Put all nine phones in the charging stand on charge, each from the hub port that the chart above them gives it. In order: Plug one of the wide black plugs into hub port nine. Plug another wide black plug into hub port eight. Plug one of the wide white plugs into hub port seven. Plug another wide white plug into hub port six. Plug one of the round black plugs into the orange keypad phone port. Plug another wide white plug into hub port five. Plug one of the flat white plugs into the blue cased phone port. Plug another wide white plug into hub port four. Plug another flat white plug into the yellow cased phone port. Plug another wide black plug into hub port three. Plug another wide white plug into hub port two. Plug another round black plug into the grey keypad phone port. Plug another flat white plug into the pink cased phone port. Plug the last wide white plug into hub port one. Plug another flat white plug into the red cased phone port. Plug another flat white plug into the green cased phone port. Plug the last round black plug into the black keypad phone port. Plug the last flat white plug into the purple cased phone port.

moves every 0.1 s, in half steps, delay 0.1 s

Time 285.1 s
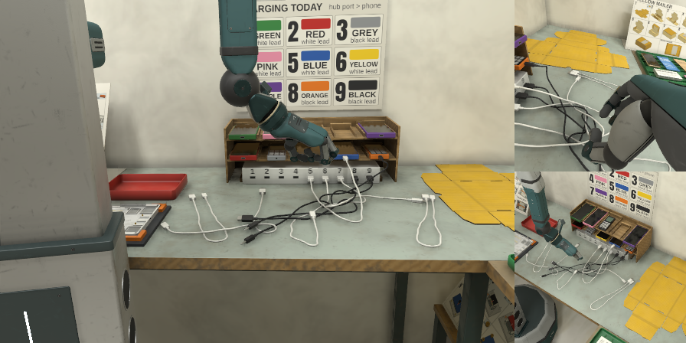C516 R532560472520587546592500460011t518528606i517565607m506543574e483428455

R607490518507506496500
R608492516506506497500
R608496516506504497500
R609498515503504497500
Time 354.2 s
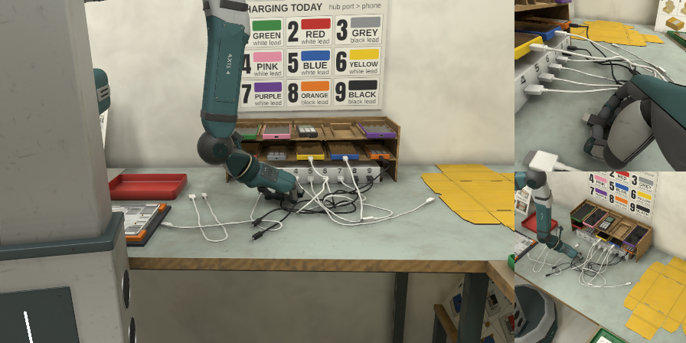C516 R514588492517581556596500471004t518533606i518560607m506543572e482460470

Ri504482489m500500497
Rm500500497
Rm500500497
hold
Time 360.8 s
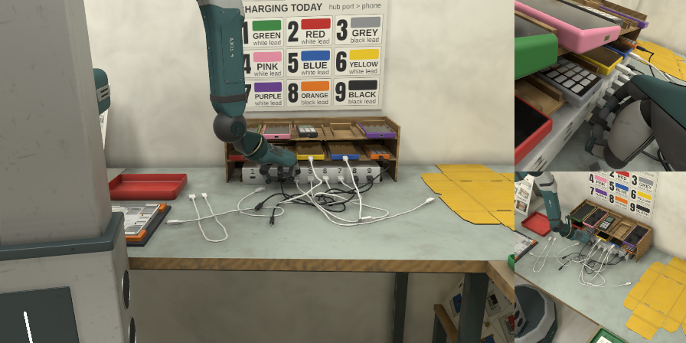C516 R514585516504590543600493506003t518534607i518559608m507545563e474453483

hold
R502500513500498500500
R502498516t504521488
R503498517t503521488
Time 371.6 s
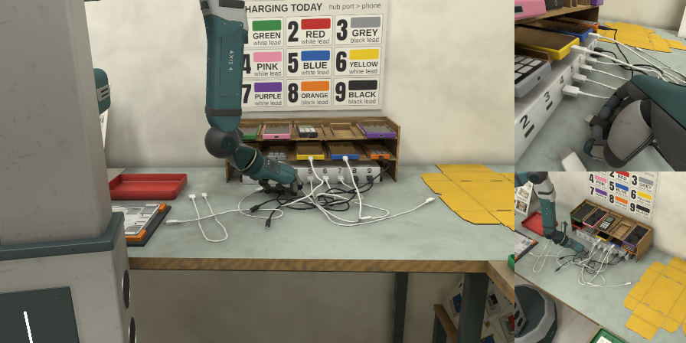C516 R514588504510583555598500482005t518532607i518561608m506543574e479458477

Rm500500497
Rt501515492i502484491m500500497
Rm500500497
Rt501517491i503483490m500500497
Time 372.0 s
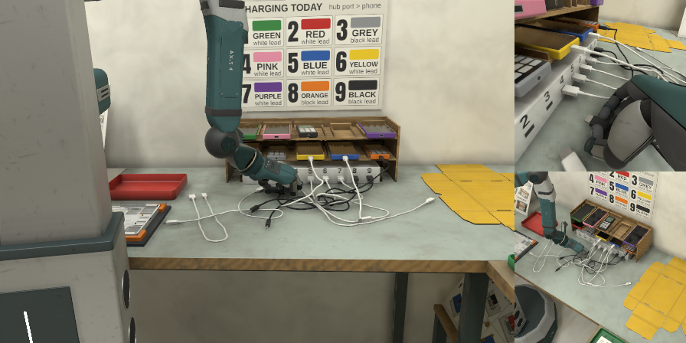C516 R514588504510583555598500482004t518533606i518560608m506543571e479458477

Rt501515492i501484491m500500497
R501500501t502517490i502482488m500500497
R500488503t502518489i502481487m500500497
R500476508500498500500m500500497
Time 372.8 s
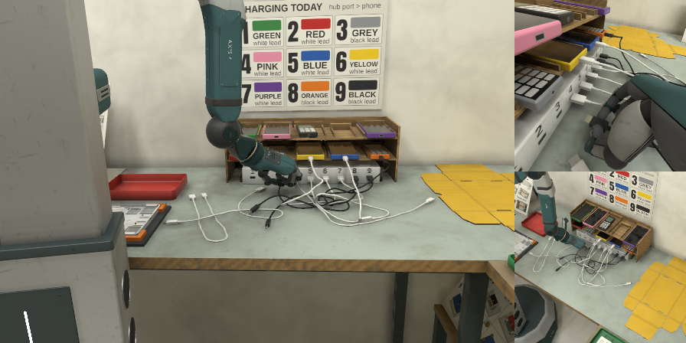C516 R514584507508584554599500485004t518533606i519560608m506544564e476453478

R501508523m500501500
hold
hold
hold
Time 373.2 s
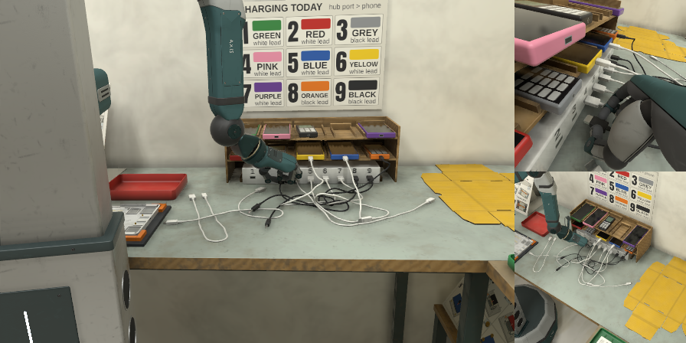C516 R514584512506584553599500489005t518533606i518560608m506545562e475454481

R499502504498494496500
R498502511496490493500
R499500513496490493500
R500500514497492494500
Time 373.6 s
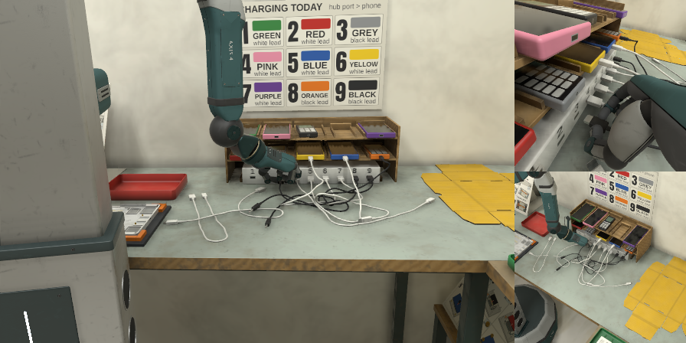C516 R514584513506585552600497493005t518533606i518560608m506545562e475454481

R500500511
R502500510t501509495i502490494
R502500510500498500500t501511494i502488493
R502500510t501513493i503486491
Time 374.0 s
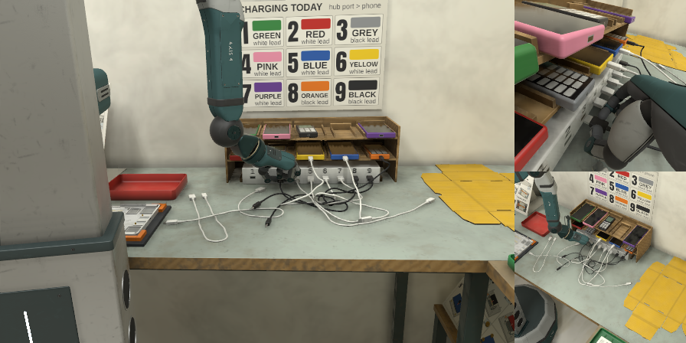C516 R514584515506586551600495496005t518533606i518560608m506545562e475455483

R500500511500498500500t501515492i503485490
R500502511t502517491i504483489
R500502508t502519489i503481487
hold
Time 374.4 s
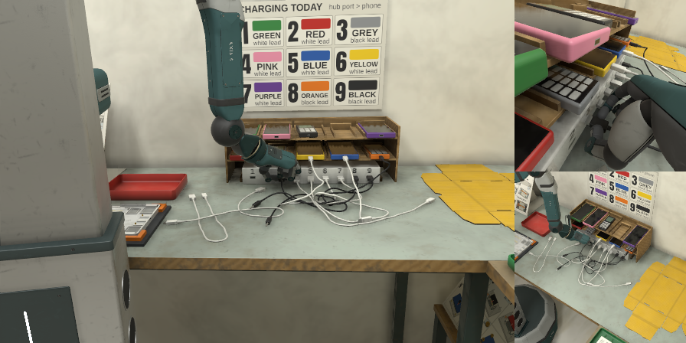C516 R514584517506586551600495497004t518533606i520560608m506545562e474455483

R500502506
hold
hold
R499502510500498500500
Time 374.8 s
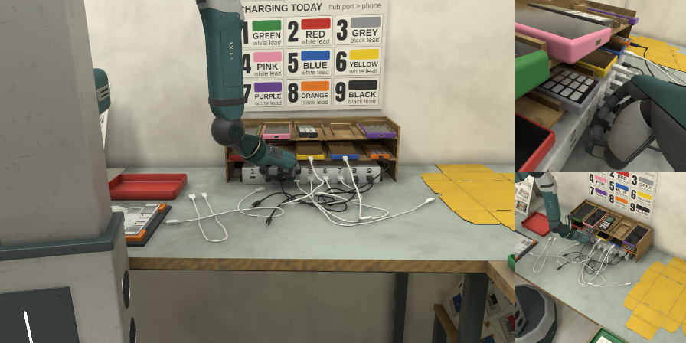C516 R514584517506586551600495497004t517533606i519560608m506545562e474455483

R499502513
R500502514
R500502514
R501502517500496500500
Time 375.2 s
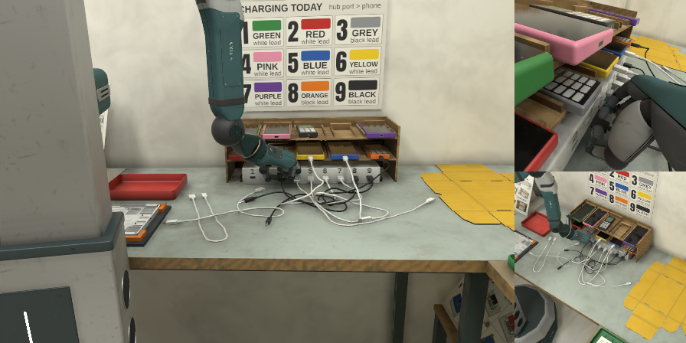C516 R514584518506585552600495498004t517533606i519560608m506545562e474455484

R501504517
hold
R500504508499498501500
R500504506
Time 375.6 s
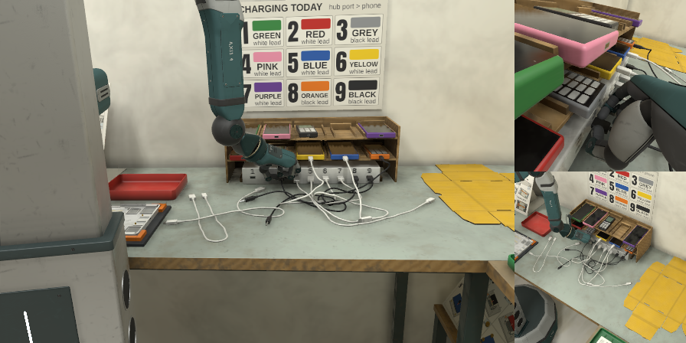C516 R514584519506585552600494499004t517533606i519560608m506545562e474455484

R500504503499500501500
R500504500
hold
hold
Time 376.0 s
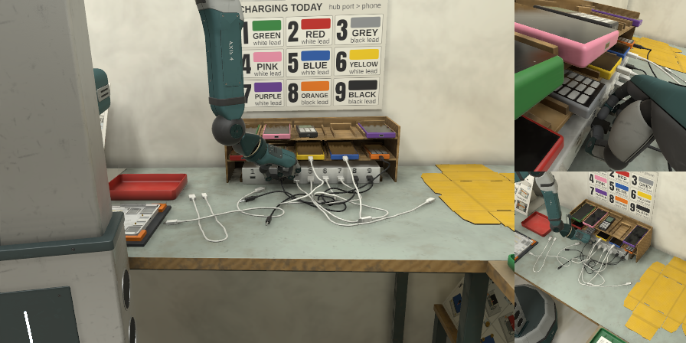C516 R514584519506586551600494499004t517533606i519560608m506545562e474455484

R500500500500500500500t504519489
hold
hold
hold
R500500500
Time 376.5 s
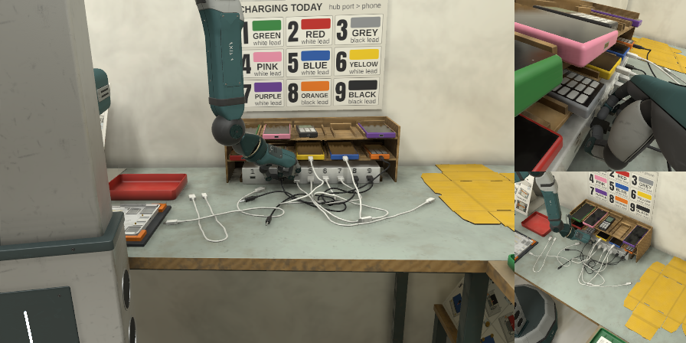C516 R514584519506586551600494499004t518533607i519559608m506545562e474455484

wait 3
Rt503514493i502486492
Rt501504498i500496498
Rt500499500i501501500
Rt499497500i500504500
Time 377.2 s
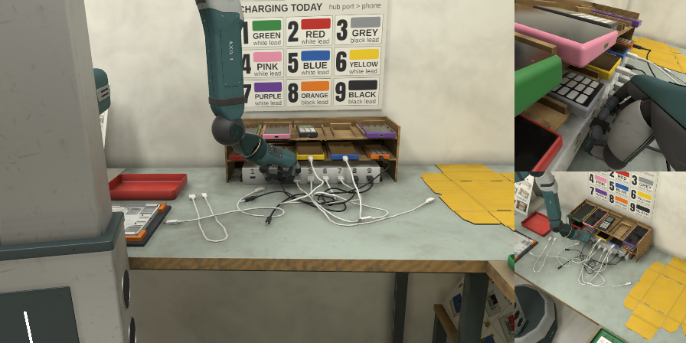C516 R514584519506586551600494499005t518532607i518559608m506545562e474455484

R500500500500500500500t499495500i500505500
Ri500504500
Rt500499500
hold
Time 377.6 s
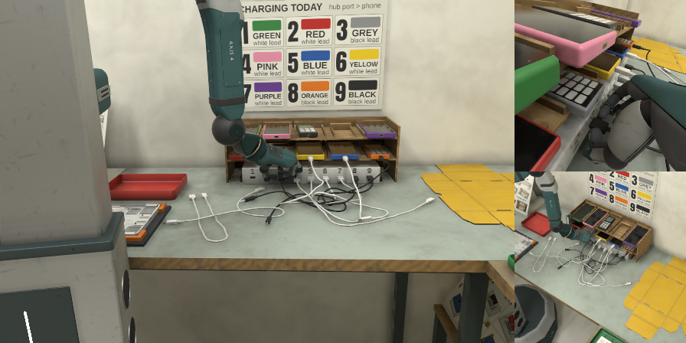C516 R514584518506586551600494499011t518528607i519563608m506545562e474455484

R499498501
R497490500
R497482497500502503500i499501500m500499504
R498474493m500499506
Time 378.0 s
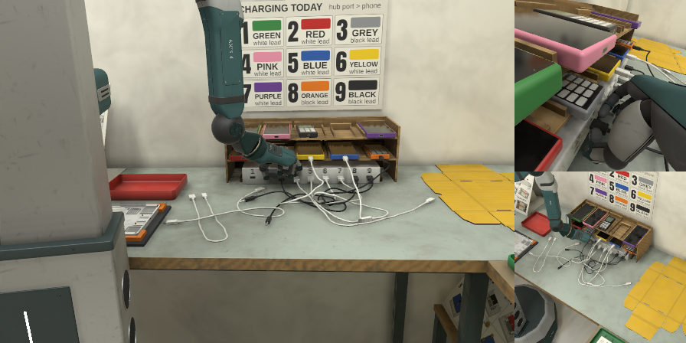C516 R514582519506586551600494499011t518529607i519564608m506545562e474454484

R497472489502504504500
R478486477506508505500m500500506
R459500467510510504500m500500506
R446506458513512501500
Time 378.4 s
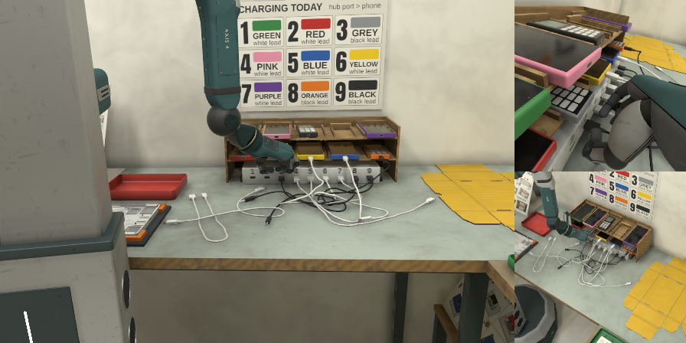C516 R511578515506584553600497494011t518529607i518565608m506544570e473449482

R439508451514514500500m500500503
R440506449516514501500
R446506455513512501500
R456506465510510501500
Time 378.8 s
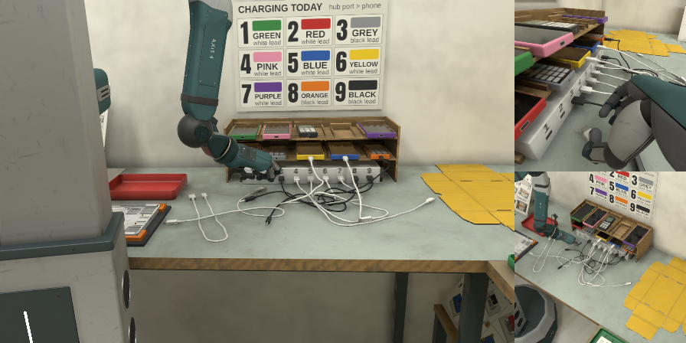C516 R498579505511579561599499484011t518529607i518565608m506544574e475452481

R468506476508506500500
R483502489
hold
hold
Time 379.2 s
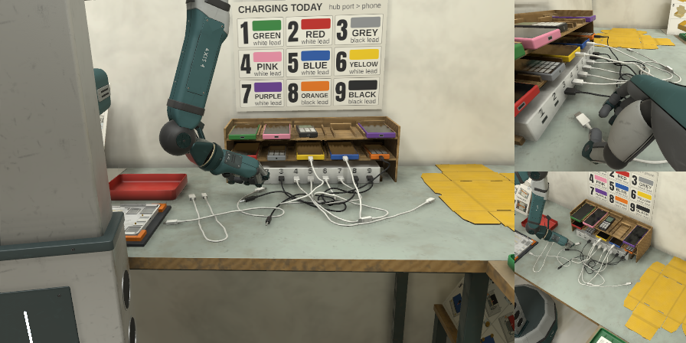C516 R493580501513576564598500480011t518529607i518565608m506544574e476457481

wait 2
R516506515t499496499i499503499
R529514530503498500500
R532522539
R529526536503498500500t500499500
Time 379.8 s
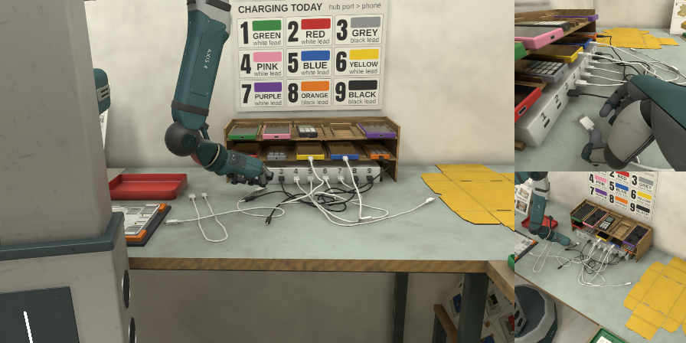C516 R495581503513575564598500480014t517527606i518567608m506544574e476458482

R520528522
R507528510
R501518501500500500500
R500506500
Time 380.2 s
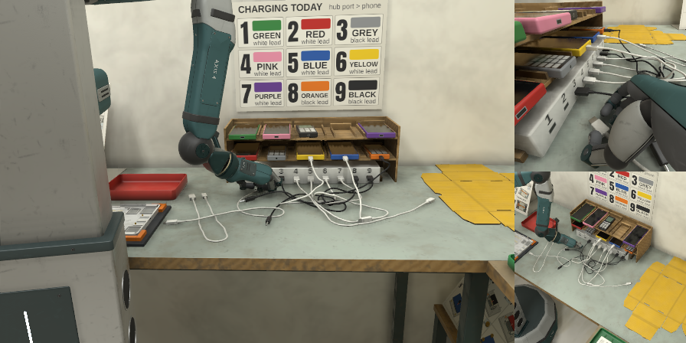C516 R500587509512574566598500482016t517525606i517568607m506544574e476463484

hold
Ri500501501
Rt500505501i500496501
R499500499
R494502500t500504500i500495500
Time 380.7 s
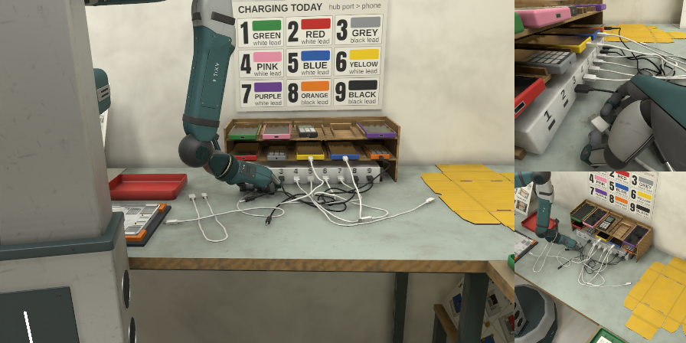C516 R500588509512574566598500482015t517526606i517568608m506544574e476464484

R490502502500498500500t500503500i501496500
R486502503
R487502505500498500500i500498500
R489500506499496501500t500500499i500497499
